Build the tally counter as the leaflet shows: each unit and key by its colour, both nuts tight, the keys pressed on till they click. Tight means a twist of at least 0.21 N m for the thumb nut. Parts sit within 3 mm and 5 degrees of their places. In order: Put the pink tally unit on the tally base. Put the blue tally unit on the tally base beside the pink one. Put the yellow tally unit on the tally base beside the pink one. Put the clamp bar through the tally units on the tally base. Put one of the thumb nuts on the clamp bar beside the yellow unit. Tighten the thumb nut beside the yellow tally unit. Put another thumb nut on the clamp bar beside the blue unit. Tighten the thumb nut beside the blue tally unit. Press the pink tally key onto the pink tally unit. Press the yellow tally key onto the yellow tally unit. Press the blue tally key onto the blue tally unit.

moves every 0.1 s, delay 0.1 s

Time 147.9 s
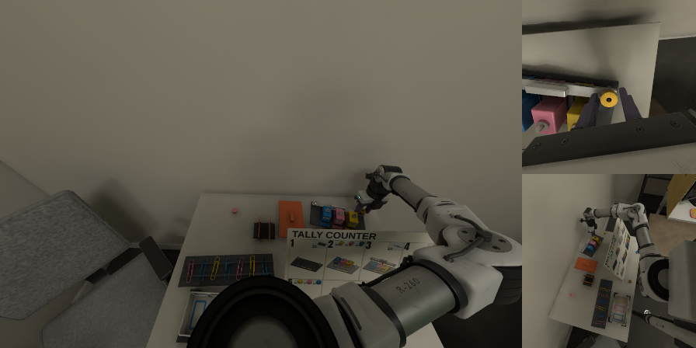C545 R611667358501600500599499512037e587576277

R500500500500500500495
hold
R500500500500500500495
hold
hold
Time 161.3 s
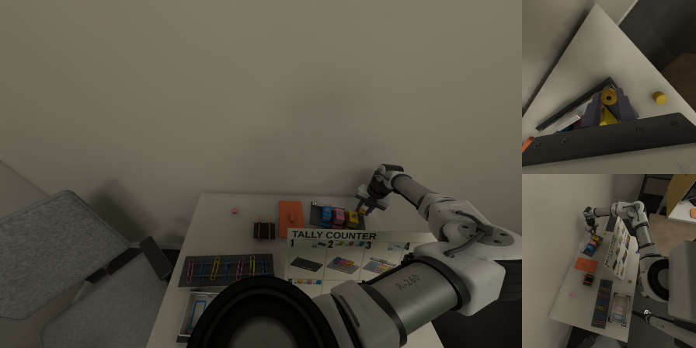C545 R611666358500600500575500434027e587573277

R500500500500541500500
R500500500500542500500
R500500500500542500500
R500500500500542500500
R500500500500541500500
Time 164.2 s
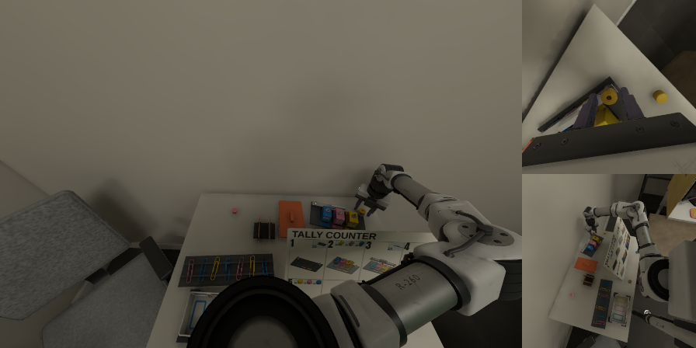C545 R611666358500600500579500439042e587573277

hold
hold
R500500500500500500495
hold
hold
R500500500500501500495
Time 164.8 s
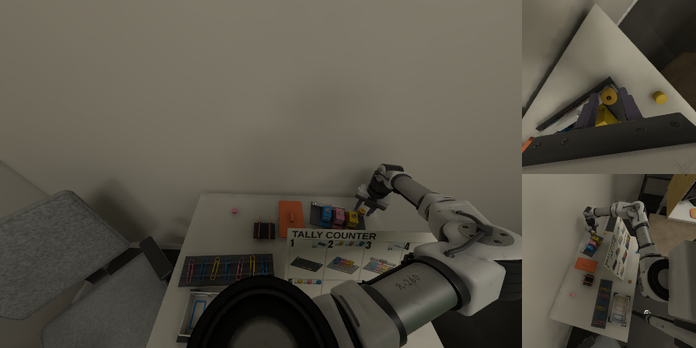C545 R611666358500600500579500439037e587573277

hold
R500500500500500500495
hold
R500500500500500500495
hold
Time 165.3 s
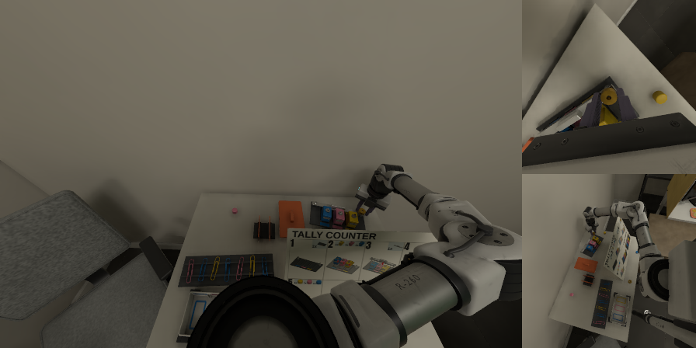C545 R611666358500600500579500439027e587573277

hold
hold
R500500500500500500495
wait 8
R500500500500502500500
R500500500500507500500
R500500500500510500500
R500500500500510500500
R500500500500507500500
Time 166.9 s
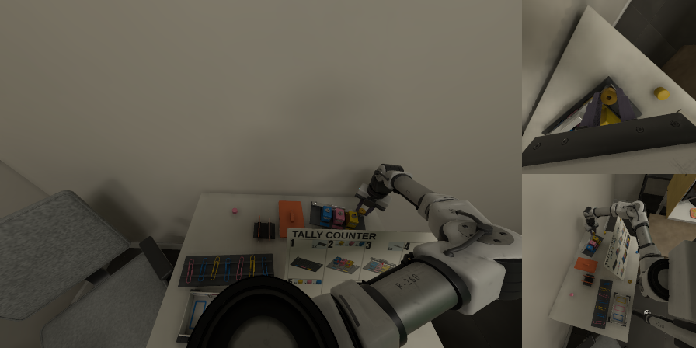C545 R611666358500600500573500432027e587573277

R500500500500505500500
R500500500500499500500
hold
hold
hold
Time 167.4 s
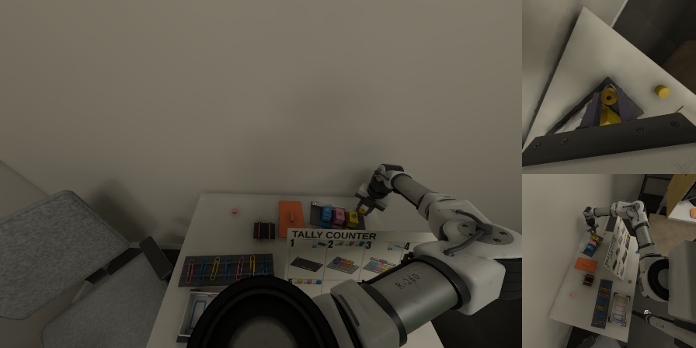C545 R611666358500600500571500429027e587573278

hold
R500500500500500500515
hold
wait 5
R500501500
R500502500500500500460
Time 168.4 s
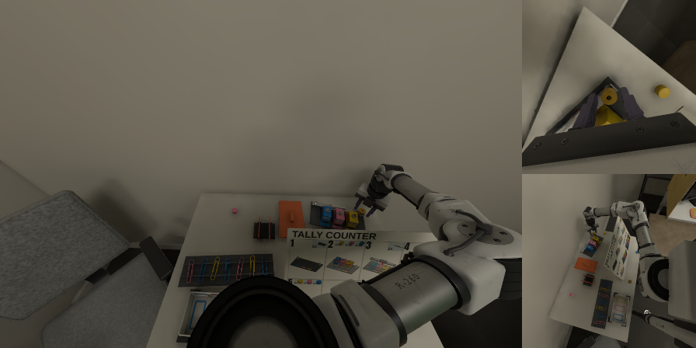C545 R611666358500600500571500429042e587573278

R500502500500500500460
R500501500500500500460
R500500500500500500460
hold
hold
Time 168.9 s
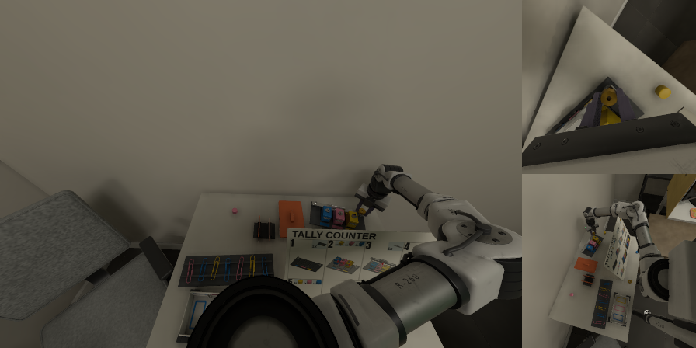C545 R611667358500600500571500429027e587573278

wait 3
R500500500500501500500
R500500500500502500500
R500500500500503500500
R500500500500503500500
hold
R500500500500502500500
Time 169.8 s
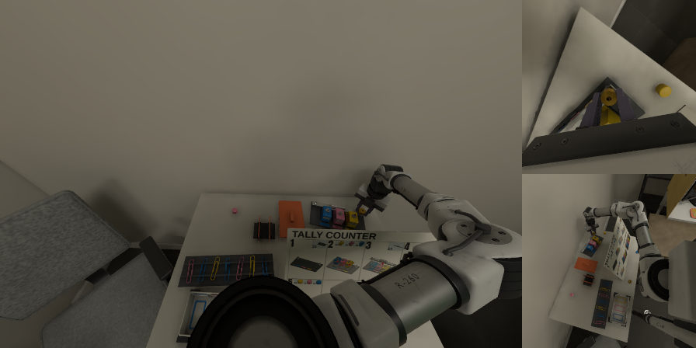C545 R611667358500600500568500427027e587573278

R500500500500503500500
R500500500500503500500
hold
R500500500500501500500
R500500500500501500500
hold
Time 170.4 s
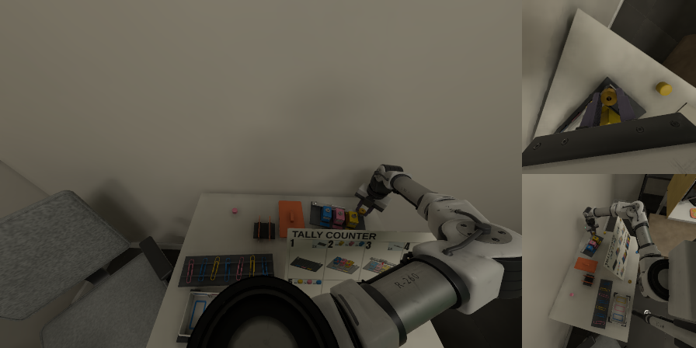C545 R611667358500600500566500425027e587573278

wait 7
R500500500500502500500
R500500500500504500500
R500500500500504500500
R500500500500504500500
R500500500500505500500
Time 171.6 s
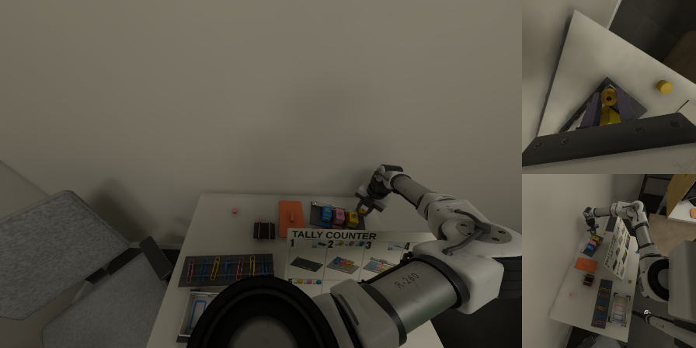C545 R611667358500600500563500422027e587573278

R500500500500505500500
R500500500500505500500
R500500500500505500500
hold
R500500500500502500500
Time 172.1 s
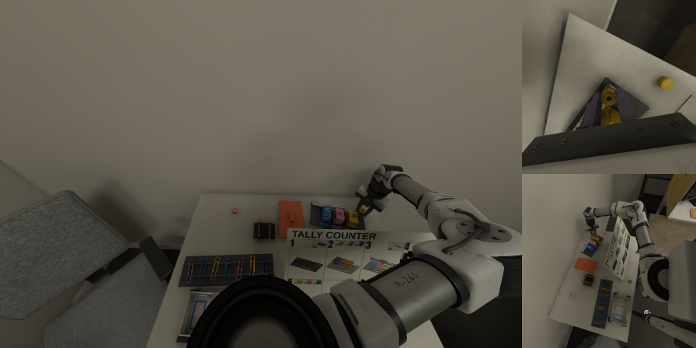C545 R611667358500600500557500418027e587572278

R500500500500502500500
R500500500500502500500
R500500500500502500500
R500500500500502500500
R500500500500503500500
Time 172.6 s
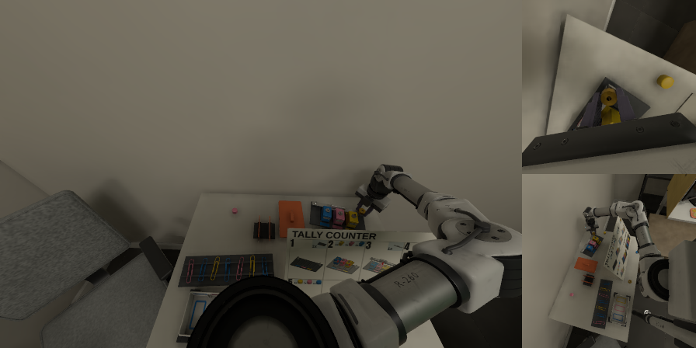C545 R611667358500600500555500416027e586572278

hold
R500500500500502500500
R500500500500502500500
hold
R500500500500502500500
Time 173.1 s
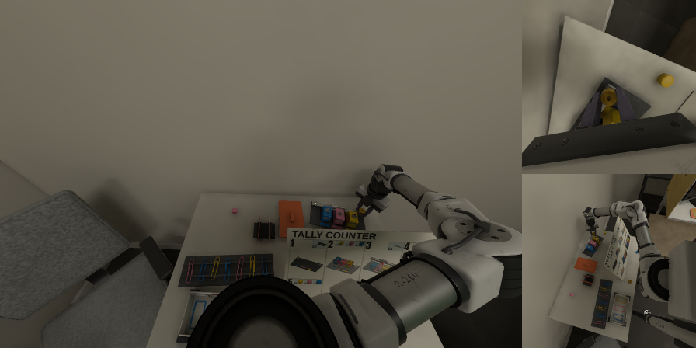C545 R611667358500600500553500415027e586572278

R500500500500502500500
hold
hold
hold
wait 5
R500500500500503500500
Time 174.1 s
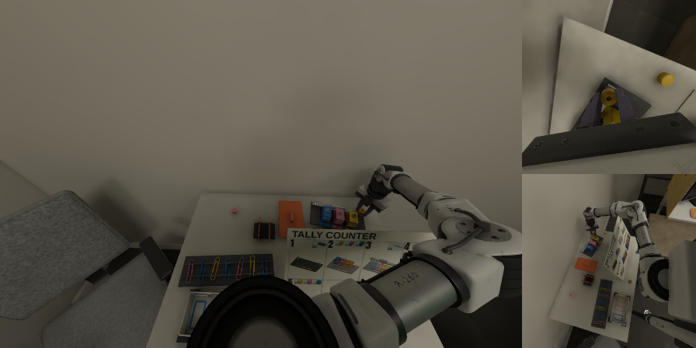C545 R611667358500600500551500414027e586572278

R500500500500505500500
R500500500500506500500
R500500500500505500500
R500500500500504500500
R500500500500504500500
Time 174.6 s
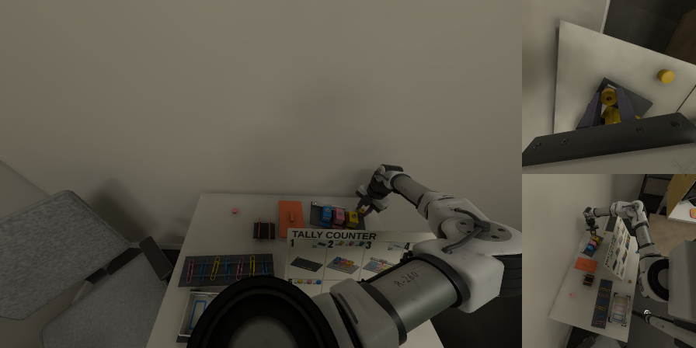C545 R611667358500600500546500411027e586572278

hold
R500500500500503500500
hold
R500500500500503500500
hold
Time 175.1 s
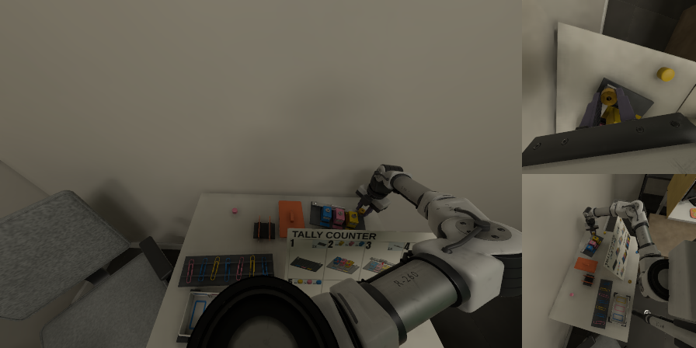C545 R611667358500600500543500410027e586572278

R500500500500503500500
R500500500500500500500
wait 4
R500500500500500500500
hold
R500500500500501500500
R500500500500502500500
hold
R500500500500502500500
R500500500500502500500
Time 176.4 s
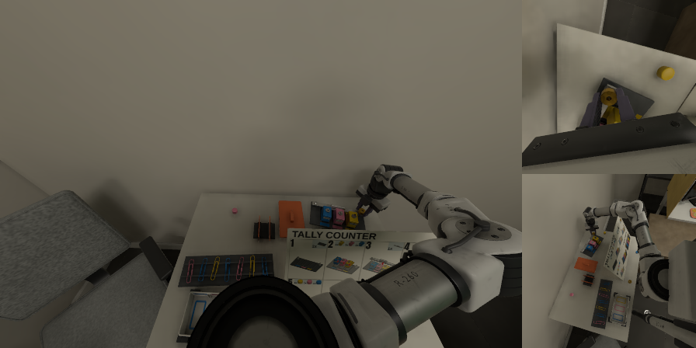C545 R611667358500600500541500409027e586572278

hold
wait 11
R500500500500502500500
hold
R500500500500503500500
hold
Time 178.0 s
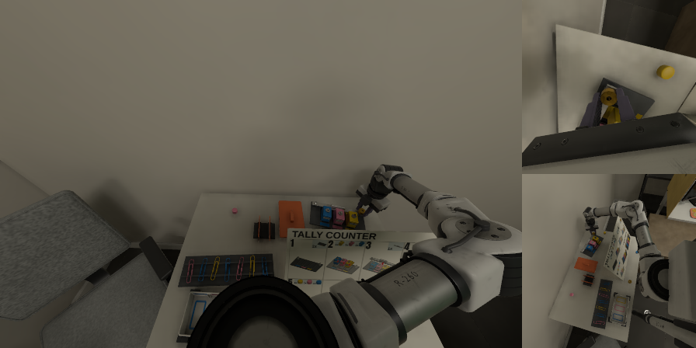C545 R611667358500600500540500408027e586572278

hold
R500500500500502500500
hold
R500500500500502500500
hold
R500500500500502500500
hold
R500500500500503500500
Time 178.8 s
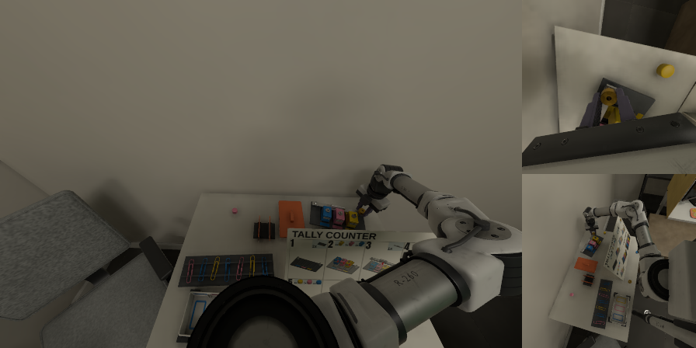C545 R611667358500600500537500407027e586572278

hold
hold
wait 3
R500500500500502500500
R500500500500504500500
R500500500500505500500
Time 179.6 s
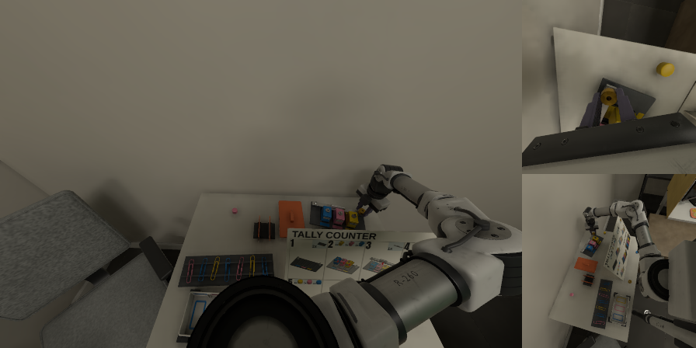C545 R611667358500600500535500406027e586571278

R500500500500505500500
R500500500500505500500
R500500500500505500500
R500500500500505500500
R500500500500505500500
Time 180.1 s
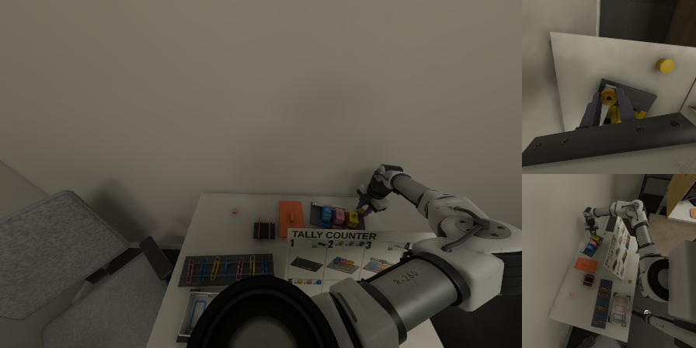C545 R611667358500600500528500404027e586571279

R500500500500505500500
R500500500500505500500
hold
hold
hold
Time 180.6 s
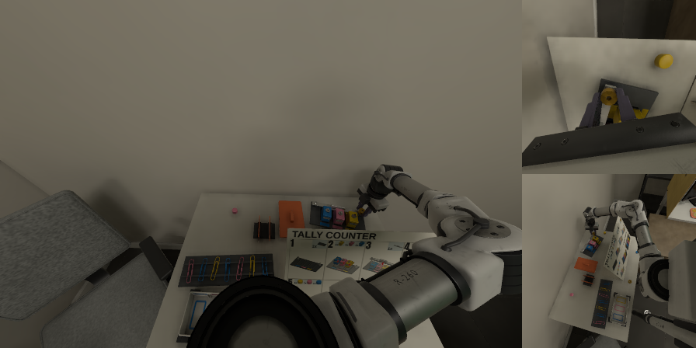C545 R611667358500600500522500402027e586571279

hold
hold
R500500500500501500515
R500500500500501500506
hold
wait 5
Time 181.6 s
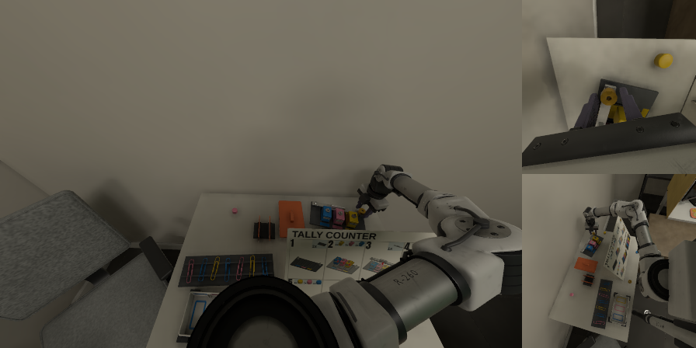C545 R611667357500600500521500402033e586571279

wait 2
R500500500500497500500
R500501500500492500500
R500501500500488500500
R500501500500486500500
R500501500500489500500
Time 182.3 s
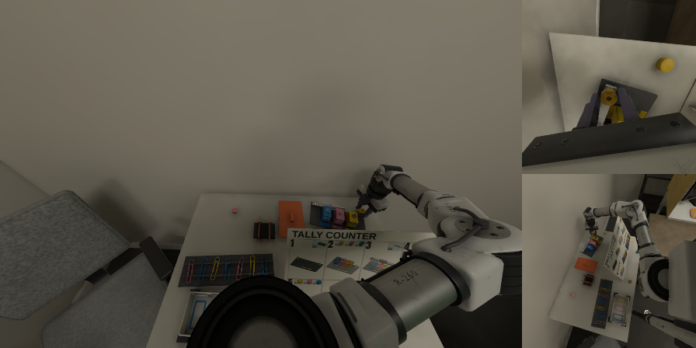C545 R611667358500600500530500405033e586571279

R500501500500494500500
hold
hold
R501500500500501500467
hold
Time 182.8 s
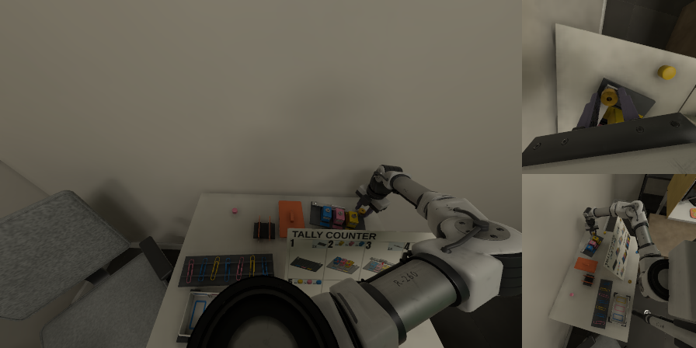C545 R611667358500600500540500408033e586572278

R500500500500500500500
hold
hold
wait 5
R499500500500503500500
R500500500500506500500
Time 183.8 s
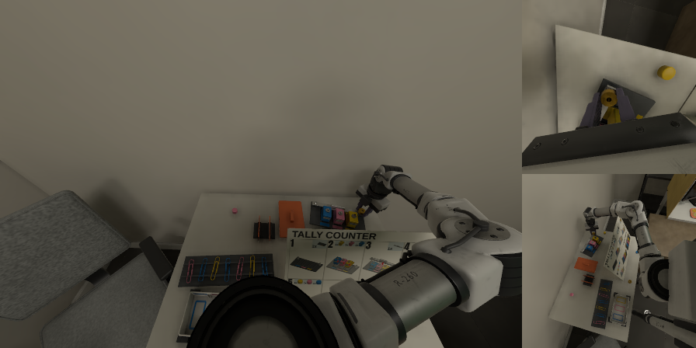C545 R611667358500600500540500408027e586572278

R500500500500507500500
R500500500500499500500
hold
hold
hold
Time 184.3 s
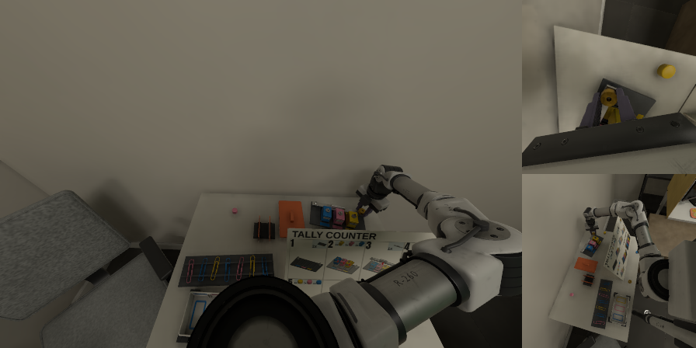C545 R611667358500600500538500407027e586572278

hold
R500500500500506500500
R500500500500513500500
R500500500500517500500
R500500500500517500500
R500500500500517500500
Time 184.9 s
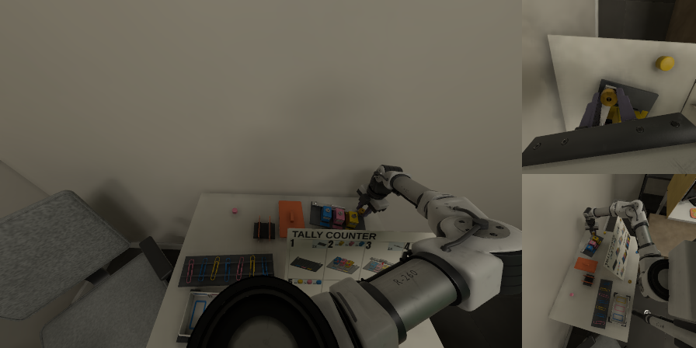C545 R611667358500600500522500402028e586571279

R500500500500517500500
R500500500500516500500
R500500500500516500500
R500500500500516500500
R500500500500515500500
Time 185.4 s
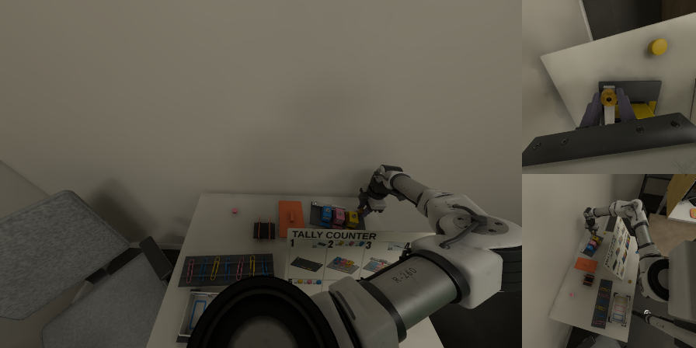C545 R611667358500600500493500400027e586570279

R500500500500510500500
R500500500500505500500
hold
hold
R500500500500501500514
R500500500500501500509
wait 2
